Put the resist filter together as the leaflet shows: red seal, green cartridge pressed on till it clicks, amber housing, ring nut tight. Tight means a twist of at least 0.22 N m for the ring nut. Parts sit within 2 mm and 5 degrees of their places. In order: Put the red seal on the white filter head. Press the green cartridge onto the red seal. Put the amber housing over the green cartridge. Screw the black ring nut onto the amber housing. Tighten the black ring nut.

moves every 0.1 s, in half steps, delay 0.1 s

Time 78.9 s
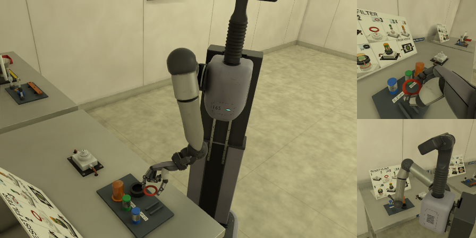C531 R485671422469571437411500545027t513514605i513568605m505537556r492535550e504571450

R406486559500498500500
R399494556
R394498553500498500500
R390498552500498500500
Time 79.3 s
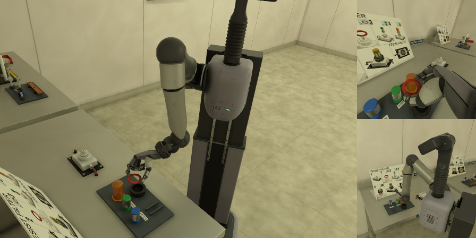C531 R469668431470571437410500543027t513514605i513568605m505537556r492535550e496567455

R388498554t502505499
R388498561500498500500
R393498568500498500500
R398498575500498500500
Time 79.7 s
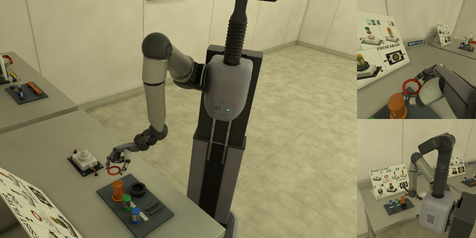C531 R450668440471571436409501542027t514513604i513568605m505537556r492535550e484566462

R407496586500498500500
R413498597500498500500
R422500599500498500500t499506500
R427504598500498500500e446508557
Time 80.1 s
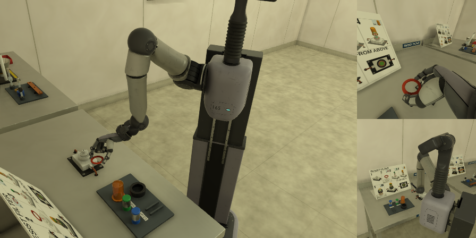C531 R433668454472571436409501541027t514513604i513568605m505537556r492535550e473565472

R436510588500498500500
R442516577
R453526560
R462534544
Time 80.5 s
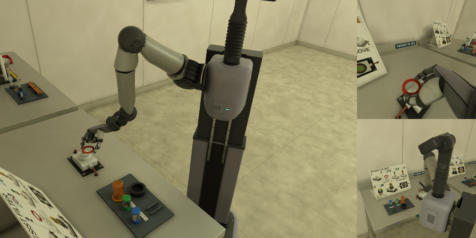C531 R421669469473571435408502539027t513513605i513568605m505537556r492535550e464567481

R475538529
R483532518
R492520510
R499508504500498500500
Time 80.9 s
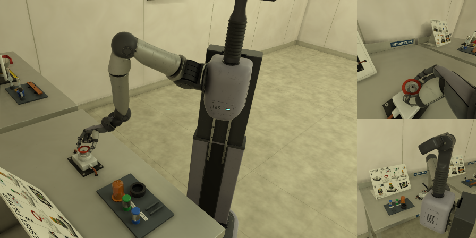C531 R415675475473572435408502540027t513514605i513568605m505537556r492535550e458574485

hold
R502500500
hold
hold
R502506498
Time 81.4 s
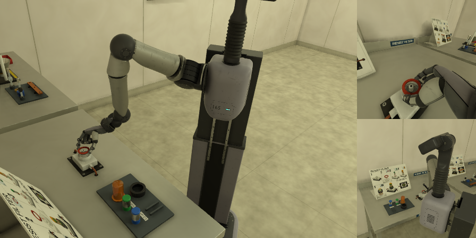C531 R415677476474571435408502539027t513514605i513568605m505537556r492535550e457575485

R501512496
R502516498
R502514498
R502512500
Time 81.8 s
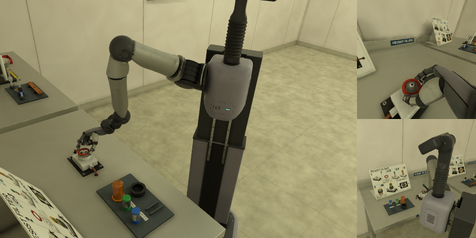C531 R415679475474572435408502539027t513514605i513568605m505537556r492535550e455577485

R502512500
hold
hold
hold
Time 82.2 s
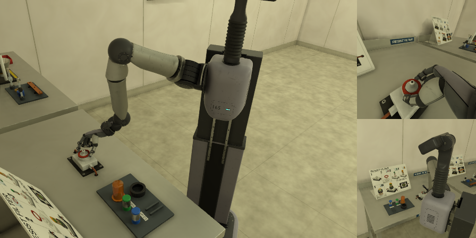C531 R415681475474572435408502539027t513514605i513568605m505537556r492535550e455579486

hold
Rt501503500i500497500
Rt500499500i500499500
Rt500498500i500501500
Rt500497500i500503500
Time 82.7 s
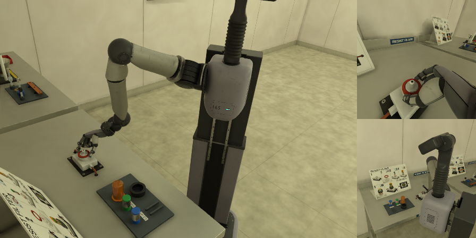C531 R415681475474572435408502539028t513513605i513569605m505537556r492535550e455579486

Rt500496500i500504500
Rt500492500i500507500m500500502r500500501
Ri500504500m500500504r500499503
Rm500500505r500499504
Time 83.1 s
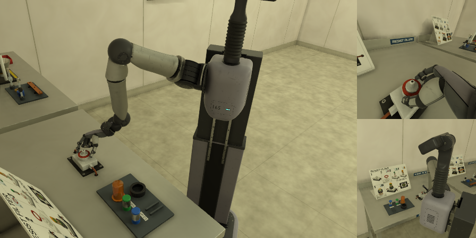C531 R415681475474572435408502539037t513507605i513575606m505537557r492535551e455579486

Rr500499504
Rm500500502
Rm500500501
Ri499500500m500500501
R502492502
R503480506
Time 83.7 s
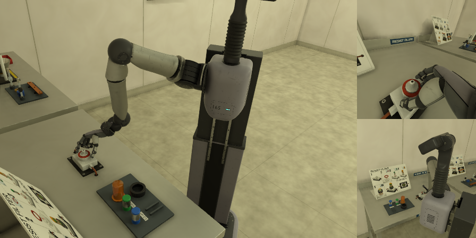C531 R415681475474572435408502539041t513503605i513575606m505537562r492533555e455579486

R512466500500504502500
R526456489500508502500
R546454465500516502500
R565456438500526500500
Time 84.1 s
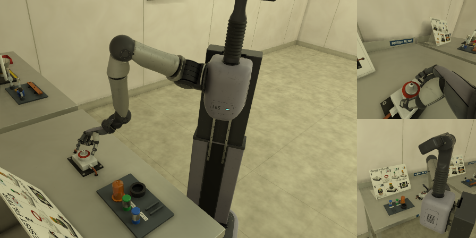C531 R416677475472571436409501540041t513503605i512575605m505537562r492533555e457575485

R582464419498534500500t500503500i501497500
R592470409500540502500t499499500i500501500
R598478405500542502500
R599484403500544502500t500498500
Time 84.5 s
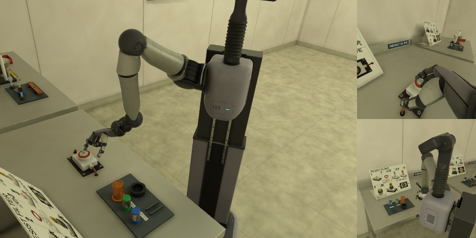C531 R428670464461571441417501556039t513504605i513574606m505537562r492533555e467568475

R602490405500544500500t500498500i500502500
R602496405500544500500t500498500
R602498405500544500500t500497500i500503500
R601500403500544500500
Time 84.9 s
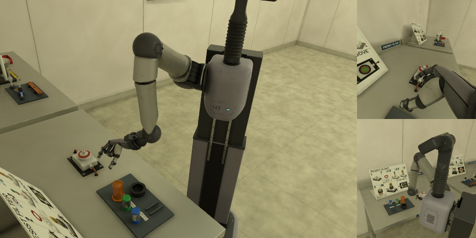C531 R444668448447570453434500575043t513502605i512577606m505537562r492533555e480567463

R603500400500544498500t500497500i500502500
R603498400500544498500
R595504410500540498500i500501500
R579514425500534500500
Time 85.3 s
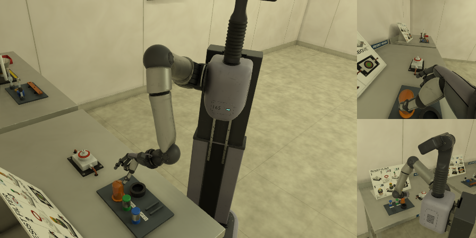C531 R461668431436570468455500589048t512498605i512580606m505537562r492533555e489574454

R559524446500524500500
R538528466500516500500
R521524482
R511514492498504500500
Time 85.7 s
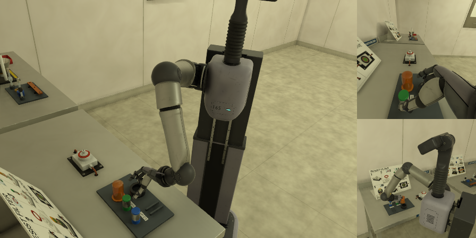C531 R472671421432570479471500596049t512498605i512581606m505537562r492533555e495584447

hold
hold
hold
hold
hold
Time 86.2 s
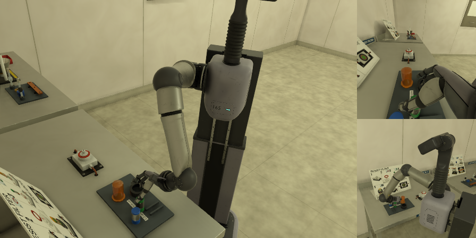C531 R474673420432570480472500596049t512498605i512581606m505537562r492533555e496586446

R500498502
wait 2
R505498505500492500500
R509498506500482500500
R514496509500470500500
R516496511500462500500
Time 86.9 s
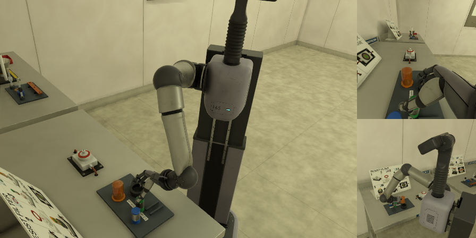C531 R474673420433570476467500594049t512498605i512581606m505537562r492533555e496585446

R519496513500458500500
R519496513500456500500
R519496513500456500500
R517498513500454500500
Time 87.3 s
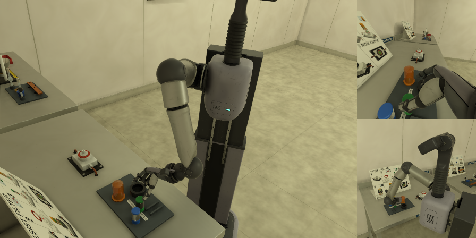C531 R477673421441570460445500583049t512498605i512581606m505537562r492533555e498580447

R517500513500456500500
R517500513500458500500e525478505
R516498511500464500500
R514498508500472500500
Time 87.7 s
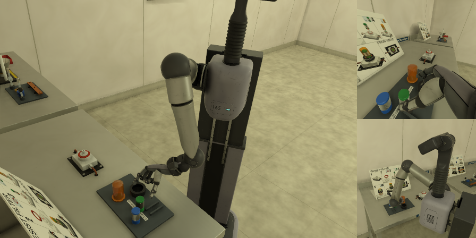C531 R479673423453570447425500566049t512498605i512581606m505537562r492533555e501576448

R509498504500482500500
hold
hold
hold
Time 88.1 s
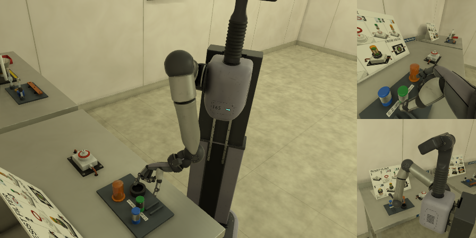C531 R481673423459570442419500558049t512498605i512581606m505537562r492533555e504574449

hold
Rt500499500i501502500m500500504
Rt500497500i504504500m499504519
Rt500494499i505507499m499523537
Rt500493499i506506499m501543537
Rm502544522
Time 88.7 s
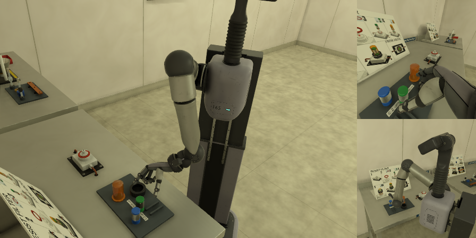C531 R481673423459570442419500558061t512493604i517587605m505548592r492533555e504574449

Rm500531506
Rm500516500
hold
hold
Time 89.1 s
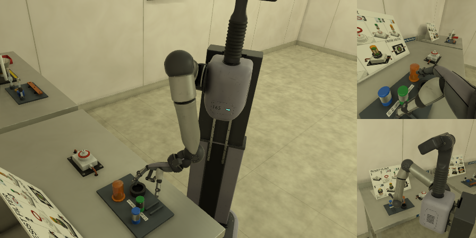C531 R481673423459570442419500558081t512490603i520589604m505587606r492533555e504574449

R497508494t500508501i500496501m500496500
R494518489t500514501i500488501m500488500
R488528482t500515501i500487501
R488530478t500513500i500489500m500489500
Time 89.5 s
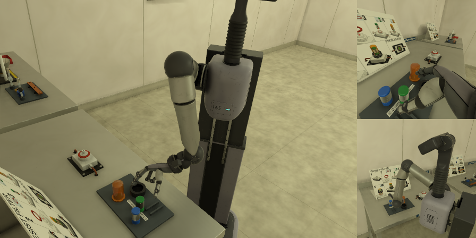C531 R480674422459570442419500558074t512497604i520583606m505584606r492533555e503575448

R488530480t500506500i500491500m500489500
R491526483t500504500i500497500m500495500
R493520487i500497500m500495500
R496516491t500505500i500501500m500500499
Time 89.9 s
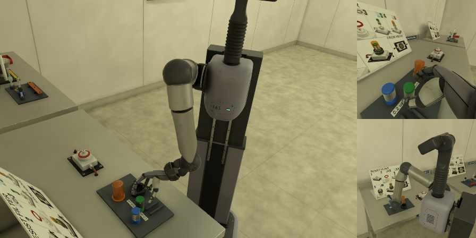C531 R478679419459570442419500558050t512508604i519571606m505571606r492533555e503580446

Rt501509499i500498499m500498499r500501498
Rt500501500i500501500m500499500r500501500
Rt500497500i500499500r500500501
Rt500502500i500496500m500496500
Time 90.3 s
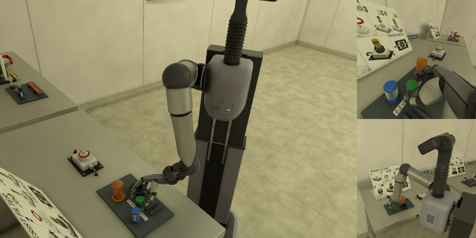C531 R477681417459570442419500558044t513514604i519570605m505569605r492534554e503583445

Rt500504500m500495500
R500498500i500495500m500495500
Rt500504500i500495500m500495500
Ri500495500m500495500
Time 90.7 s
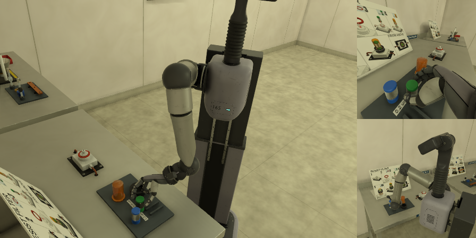C531 R477681418459570442419500558037t513516604i519566605m505565605r492534556e503583445

Rt500503500i500495500m500495500
Rt500503500i500495500m500495500
Rt500504500i500495500m500495500
Ri500495500m500495500
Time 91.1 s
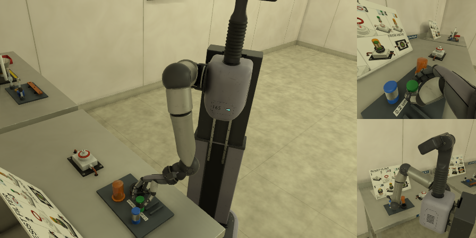C531 R477681417459570442419500558028t513519604i519559605m505559605r492534556e502583445

Rt500499500i500495500m501500500
Rt500501500i500499500m500499500
Rt500506499i500499499m500497499r500500499
Rt501512497i500497498m500495498r500500498
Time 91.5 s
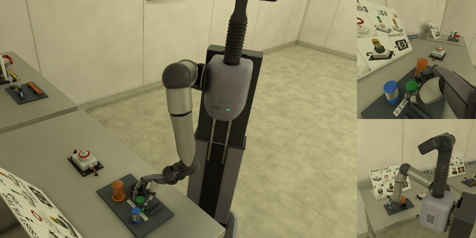C531 R477681417459570442419500558025t513519605i520556606m505557606r492534556e502583445

Rt501513497i500495499m500494498r500500497
hold
R500488502r500500498
R500478502r500500498
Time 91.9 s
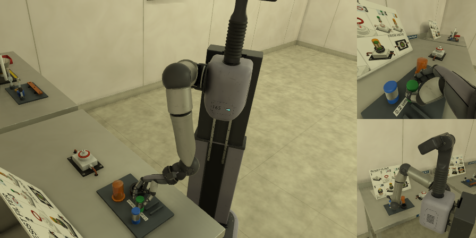C531 R477681417459570442419500558022t513521604i520556605m506556605r492534553e502583445

R500462502r500500498
R500454502
R502454502r500500498
R502460502
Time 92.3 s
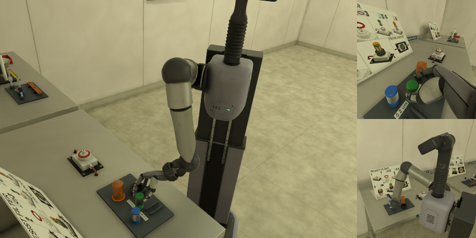C531 R477675418459570442419500558022t513521604i520555606m506556605r492534551e502576448

R502474500
R502486500i499495498r500501498
hold
hold
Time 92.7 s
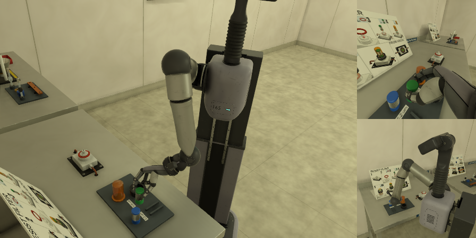C531 R477671418459570442419500558022t513521604i520555605m506556605r492534549e501574449

hold
R502482502r500501499
R502466502
R497446507
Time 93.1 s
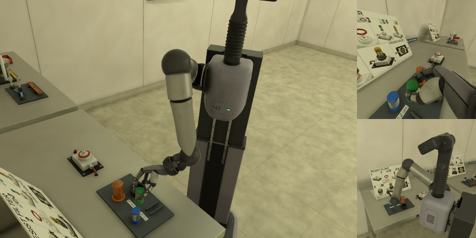C531 R477671418459570442419500558022t513521604i520555605m506556605r492535547e501573450

R489438514500498500500
R471436528500496500500
R452444544502492500500
R430460559502488500500
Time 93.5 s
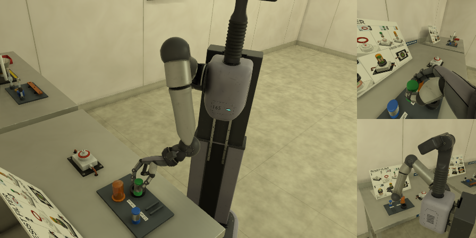C531 R475661419459570441418500557022t513521604i520555605m506556605r492536547e500565455

R413476568504486499500
R399490569504484499500
R391496566504484499500
R388500563504484499500
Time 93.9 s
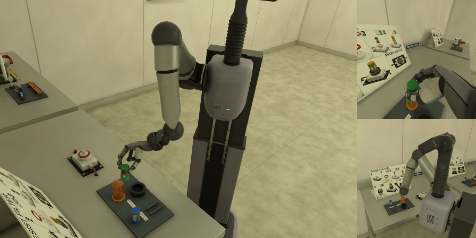C531 R461656429464571440414500551022t513521604i520555605m506556605r492536547e492557465

R390502562504484497500
R393500568504484497500
R397498575504484499500
R405498586502484500500
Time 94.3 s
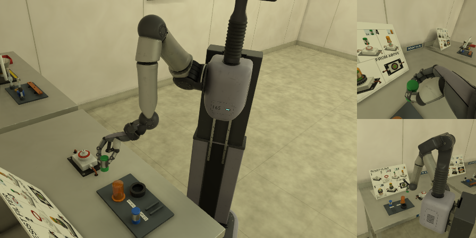C531 R442657440472573438409500542022t513521604i520555605m506556605r492536547e480556476

R414500592502484500500
R429508595502484500500
R441516595504486499500e459512569
R454524588504488499500e469516539
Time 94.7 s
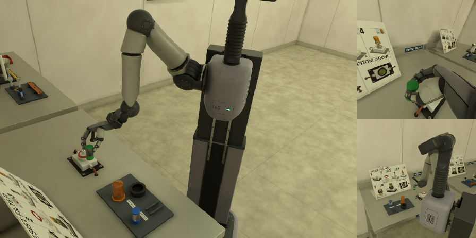C531 R426657454478574437406501533022t513521604i520555605m506556605r492536547e470555491

R460526579504488499500e476520513
R464528566502490500500e477524496
R464528556502490500500e475528499
R470526545502492500500e475526507
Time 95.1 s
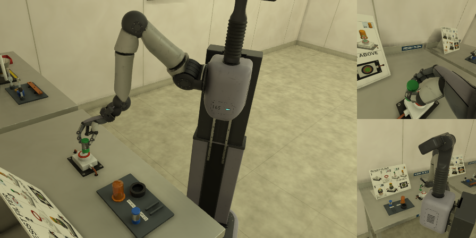C531 R419661468483575436404501526022t513521604i520555605m506556605r492536547e465558496

R476520533502494500500e478522514
R485510519
hold
hold
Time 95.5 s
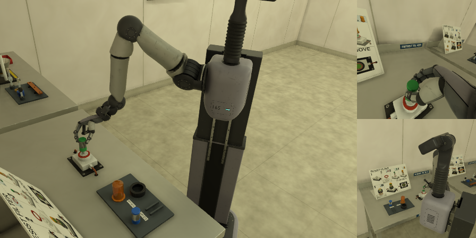C531 R414665475486576436403501522022t513521604i520555605m506556605r492536547e461562498

hold
hold
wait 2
R504498497
hold
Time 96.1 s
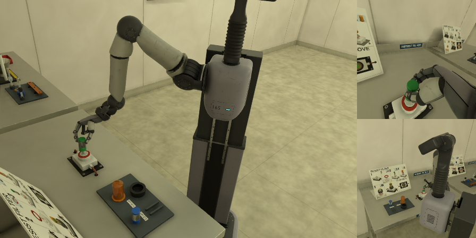C531 R413665475486576437403501523022t513521604i520555605m506556605r492536547e461562498

hold
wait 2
R502500498504500499500
R502500498509500496500
R501500496513500495500
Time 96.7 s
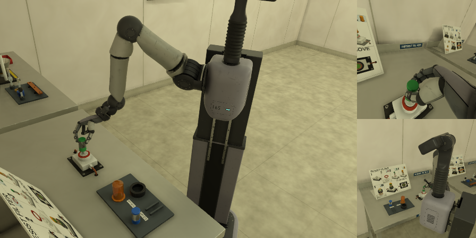C531 R414666475486576437403501523022t513521604i520555605m506556605r492536547e461562497

R502502498513500495500
R502506498
R502510500
R502512500
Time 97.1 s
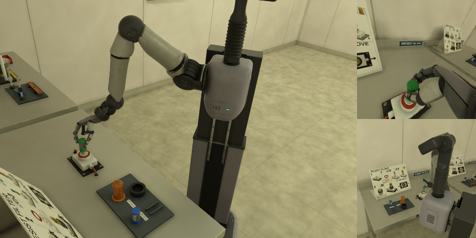C531 R414666474488581442403502523022t513521604i520555605m506556605r492536547e463561494

R504512501
R504508499
R504506499
hold
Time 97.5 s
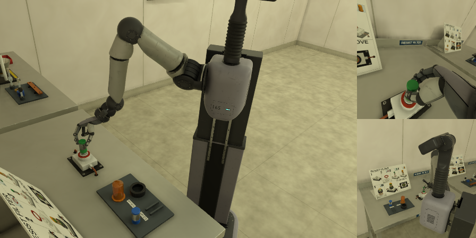C531 R414668475488581443403502523022t513521604i520555605m506556605r492536547e462563493

hold
hold
hold
R504506499t501519494i498492498m499491496r500500501
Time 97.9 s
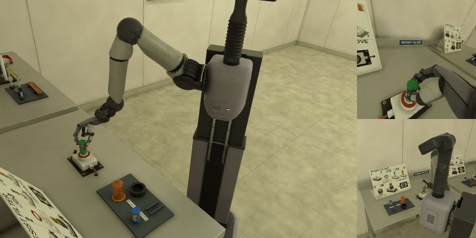C531 R414668474488581443403501523022t514521604i520555605m506556605r492536547e461563493

R502512500t503529489i498487496m499486494
R502516500t503530488i498486496m499485494
R502518500m499485494r500501500
R504522499t501529488i498485495
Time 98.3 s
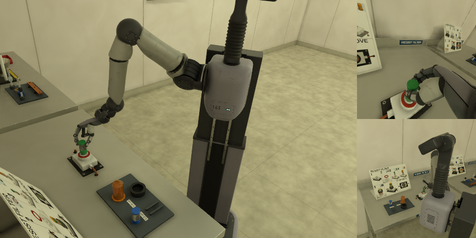C531 R414669475488581442403501523020t515523604i520555605m505555605r492536548e461564493

R504524497
R504524497
R504516497
R504510497
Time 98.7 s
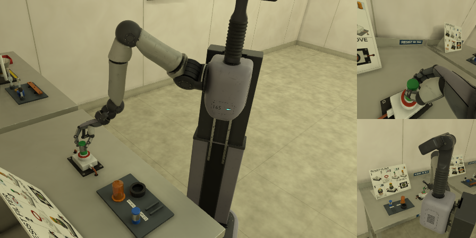C531 R414671475487581442403501523020t516523604i520555605m504555604r492537547e459566493

R501504496
R501498496
R501494496
R501494496
